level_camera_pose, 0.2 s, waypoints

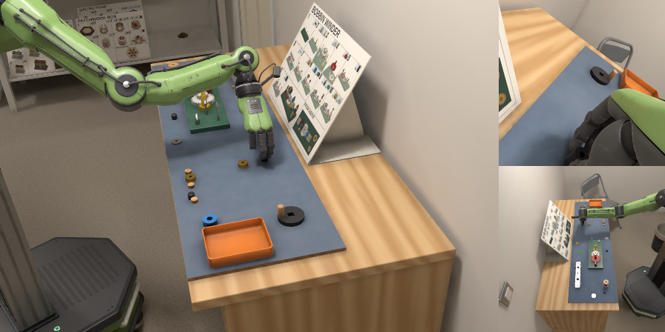R -13 742 1181, 0 100 0, 21 0 -98, 8, tips 15 36 124, 24 60 126, 6 59 126, -10 40 63. Base. Camera 780, -4 55 83, 100 6 0
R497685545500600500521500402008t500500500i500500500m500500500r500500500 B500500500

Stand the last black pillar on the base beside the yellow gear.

R495676548500600500521500402000t501515495i498492497m500492497r500501496
